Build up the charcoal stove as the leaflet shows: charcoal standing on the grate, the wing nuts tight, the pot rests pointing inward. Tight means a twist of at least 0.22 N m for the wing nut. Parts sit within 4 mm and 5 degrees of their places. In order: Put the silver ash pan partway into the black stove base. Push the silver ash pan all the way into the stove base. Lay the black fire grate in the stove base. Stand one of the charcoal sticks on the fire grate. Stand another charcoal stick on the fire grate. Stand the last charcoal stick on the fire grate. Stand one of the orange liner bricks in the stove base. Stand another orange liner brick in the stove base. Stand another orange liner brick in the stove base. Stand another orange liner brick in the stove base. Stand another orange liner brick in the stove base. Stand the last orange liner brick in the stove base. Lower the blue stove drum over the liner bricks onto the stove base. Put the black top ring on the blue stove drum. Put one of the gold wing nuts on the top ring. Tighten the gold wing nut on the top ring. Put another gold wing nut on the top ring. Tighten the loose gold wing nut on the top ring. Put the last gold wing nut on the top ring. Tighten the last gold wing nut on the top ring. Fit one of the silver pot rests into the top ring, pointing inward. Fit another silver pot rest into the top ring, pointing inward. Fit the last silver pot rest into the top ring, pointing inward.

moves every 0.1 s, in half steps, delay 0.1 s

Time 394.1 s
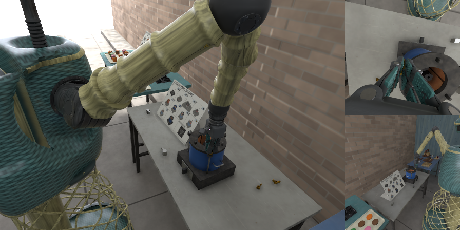C532 R551657439500600500487500599008e532501373

R500498500500614500500
R498498502500616498500e477456588
R498498502500618498500
R498498500500618500500
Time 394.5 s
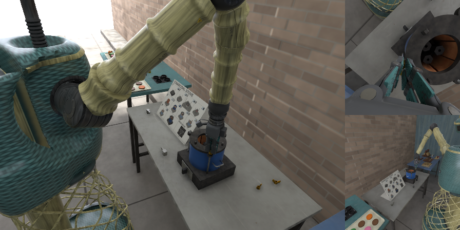C532 R551657439501600500559500580008e529494387

R500498500500620500500
R500500502500618500500
R500500500500616500500
R500500500500616500500
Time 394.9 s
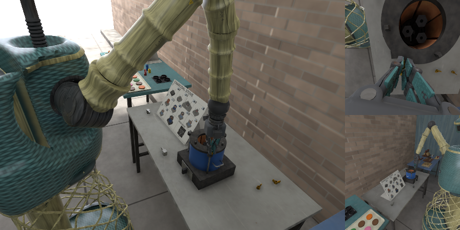C532 R551657439500600500600500503008e523487406

R498500500500618500500
R498500500500618500500
R498500500500616500500
R498498500500616500500
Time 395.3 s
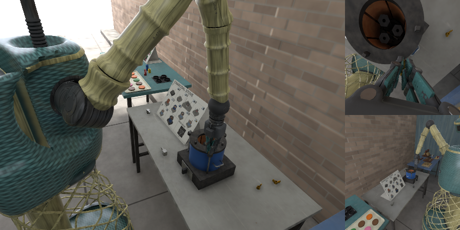C532 R551658439500600500565500424008e519485419

R498498500500618500500
R498500500500618500500
R500500502500618500500
R500500502500616500500
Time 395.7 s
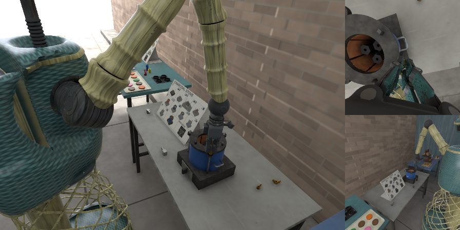C532 R551657439500600500469500405008e514485433

R500500500500616500500
R500500500502618498500
R500500502500616498500
R500500500500608500500
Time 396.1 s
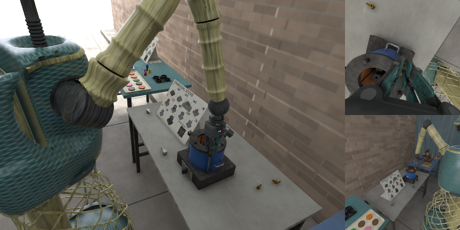C532 R551658439501600500407501464008e510487445

R500500502500568500500
R500500500500524500500
hold
hold
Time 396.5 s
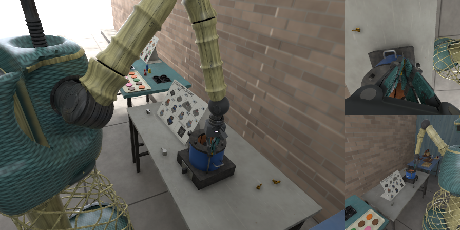C532 R551658439500600500400500494008e508488450

hold
R498498502500450500540
R498498500500400500500
R500500498500382500500
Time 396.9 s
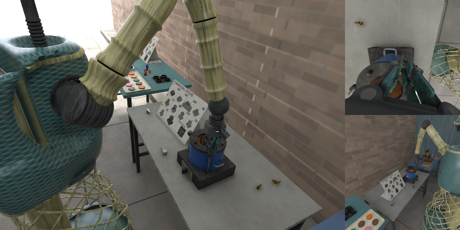C532 R551657439500600500405500469020e509487448

R500500500500382500500
R500498502500382500500
R498498502500384500500
R498500500500382500500
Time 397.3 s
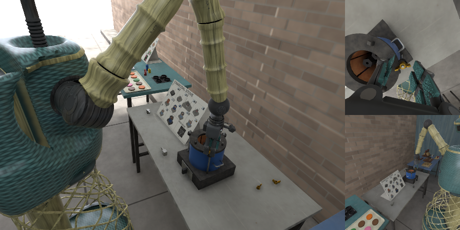C532 R551657439500600500466500406048e514485434

R500500500498384500500
R500500500498384500500
R498498502500384500500
R498498500500382500500
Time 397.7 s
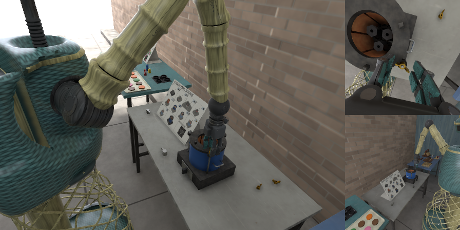C532 R551657439500600500562500421048e518485421

R500500498500384500500
R500500500500384500500
R500500502500384500500e521510436
R498500500500384500500e523514430
